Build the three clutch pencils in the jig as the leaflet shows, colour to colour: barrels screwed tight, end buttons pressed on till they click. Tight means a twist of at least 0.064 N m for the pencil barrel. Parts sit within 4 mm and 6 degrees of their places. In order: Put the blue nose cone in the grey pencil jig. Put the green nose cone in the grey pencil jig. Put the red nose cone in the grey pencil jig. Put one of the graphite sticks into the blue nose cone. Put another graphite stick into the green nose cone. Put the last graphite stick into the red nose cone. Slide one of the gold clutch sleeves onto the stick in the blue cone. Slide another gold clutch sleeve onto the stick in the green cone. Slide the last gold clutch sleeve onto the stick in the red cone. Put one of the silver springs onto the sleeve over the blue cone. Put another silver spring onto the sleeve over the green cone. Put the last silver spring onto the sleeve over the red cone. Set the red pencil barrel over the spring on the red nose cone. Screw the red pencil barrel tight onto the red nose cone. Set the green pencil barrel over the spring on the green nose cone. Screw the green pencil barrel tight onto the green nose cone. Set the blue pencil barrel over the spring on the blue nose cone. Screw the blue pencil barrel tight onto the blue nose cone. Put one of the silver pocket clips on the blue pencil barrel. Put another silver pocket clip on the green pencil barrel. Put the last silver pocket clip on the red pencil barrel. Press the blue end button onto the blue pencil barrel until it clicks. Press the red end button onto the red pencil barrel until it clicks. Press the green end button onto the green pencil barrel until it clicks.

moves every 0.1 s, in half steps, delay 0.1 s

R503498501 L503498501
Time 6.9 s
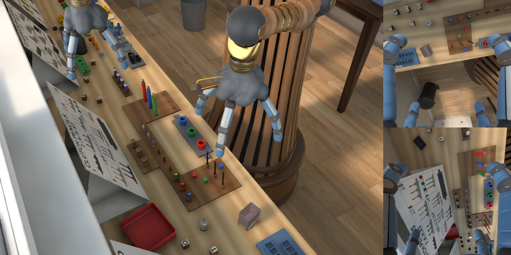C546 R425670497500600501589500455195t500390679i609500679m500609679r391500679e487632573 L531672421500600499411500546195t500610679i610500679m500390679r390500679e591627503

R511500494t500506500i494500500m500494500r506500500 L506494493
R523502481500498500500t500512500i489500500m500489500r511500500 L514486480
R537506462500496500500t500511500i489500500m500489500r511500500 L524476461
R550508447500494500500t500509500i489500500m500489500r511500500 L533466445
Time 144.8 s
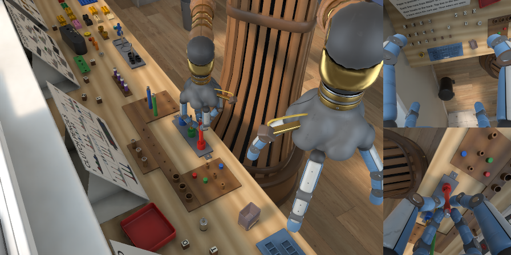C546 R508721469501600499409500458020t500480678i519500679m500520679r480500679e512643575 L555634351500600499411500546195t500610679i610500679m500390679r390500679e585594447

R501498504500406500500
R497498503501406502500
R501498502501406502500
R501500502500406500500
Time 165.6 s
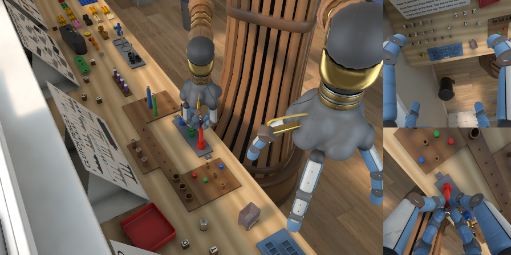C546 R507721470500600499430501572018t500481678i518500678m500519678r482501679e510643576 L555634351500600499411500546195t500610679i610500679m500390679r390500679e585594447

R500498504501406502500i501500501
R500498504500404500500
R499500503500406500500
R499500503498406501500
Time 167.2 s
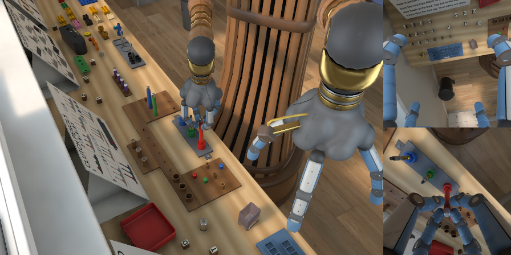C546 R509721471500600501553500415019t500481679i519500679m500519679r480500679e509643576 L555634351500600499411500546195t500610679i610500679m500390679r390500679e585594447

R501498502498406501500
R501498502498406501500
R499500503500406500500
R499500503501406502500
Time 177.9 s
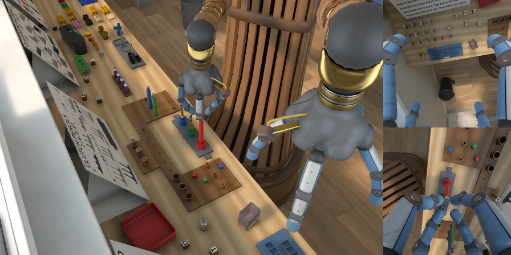C546 R507708470500600499400500508026t500477679i522500679m500523679r478500679e528641574 L555634351500600499411500546195t500610679i610500679m500390679r390500679e585593447

Re470504499
Re476502498
Re481502496
hold
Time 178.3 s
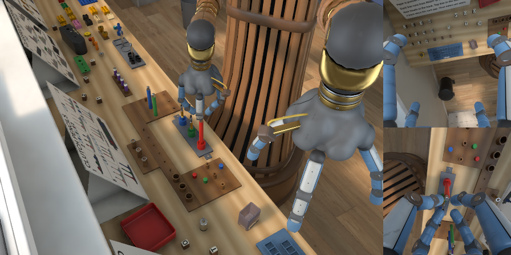C546 R507708470500600499400500508026t500477679i522500679m500523679r478500679e517643575 L555634351500600499411500546195t500610679i610500679m500390679r390500679e585594447

Re490500495
hold
Re492500495
hold
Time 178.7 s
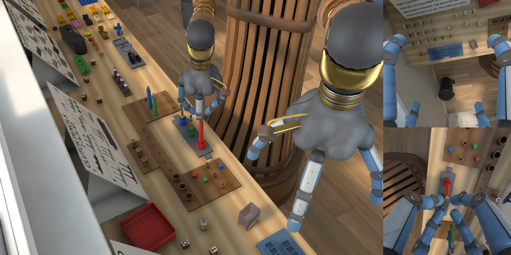C546 R507708470500600499400500508026t500477679i522500679m500523679r478500679e514643575 L555634351500600499411500546195t500610679i610500679m500390679r390500679e585594447

Re494500496
hold
hold
hold
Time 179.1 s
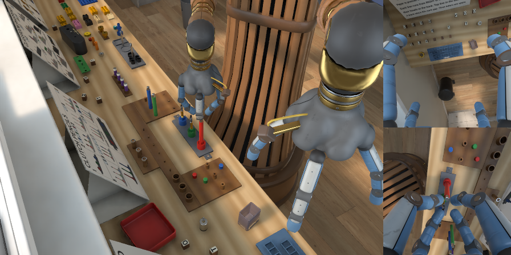C546 R507708470500600499400500508026t500477679i522500679m500523679r478500679e513643576 L555634351500600499411500546195t500610679i610500679m500390679r390500679e585594447

R489500515500460500500
R475500529500418500500
R459502543499404498500
R448506554499404498500
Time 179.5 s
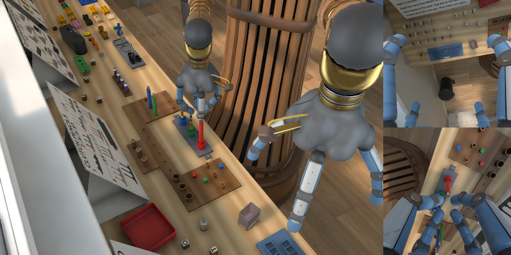C546 R504708474500600499405500468026t500477679i522500679m500523679r478500679e507644581 L556634351500600499411500546195t500610679i610500679m500390679r390500679e585594447

R437508565500406500500
R432508569500406500500
R430506569500404500500e434492557
R431508567502404499500e427486555
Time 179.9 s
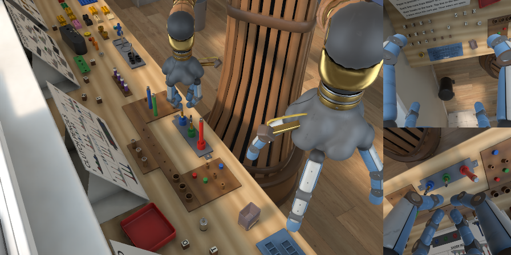C546 R491710488501600499451500413026t500477679i522500679m500523679r478500679e492643596 L555634351500600499411500546195t500610679i610500679m500390679r390500679e585593447

R432510564502406499500e420480554
R432512562500406500500e414472554
R435514561500404500500e406464551
R442514556500404500500e400458542
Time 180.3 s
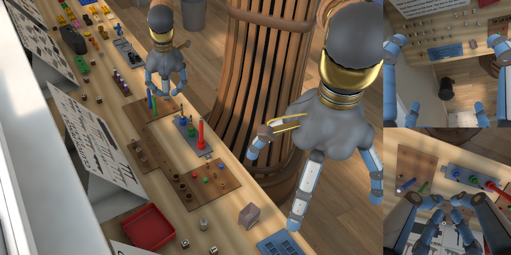C546 R476713503500600500522500402026t500477679i522500679m500523679r478500679e472636609 L555634351500600499411500546195t500610679i610500679m500390679r390500679e585593447

R453514546499406498500e400452529
R462512536501406497500e401448514
R478512526500406500500e407448497
R490512514500412500500e418452486
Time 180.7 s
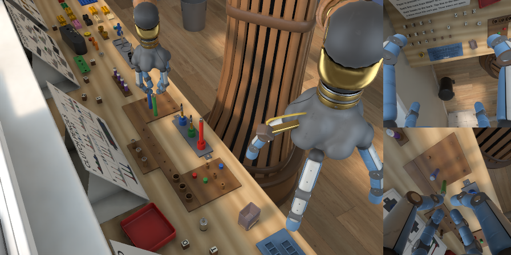C546 R466716513500600501582501442026t500477679i522500679m500523679r478500679e449625613 L555634351500600499411500546195t500610679i610500679m500390679r390500679e585593447

R497506508500446500500
R500500504499482498500
hold
hold
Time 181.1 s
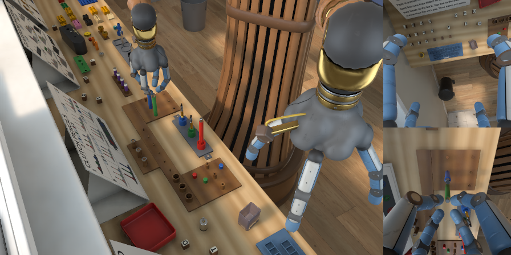C546 R464717514500600501596500473026t500477679i522500679m500523679r478500679e443621612 L555634351500600499411500546195t500610679i610500679m500390679r390500679e585594447

hold
hold
R502500499
R504500500
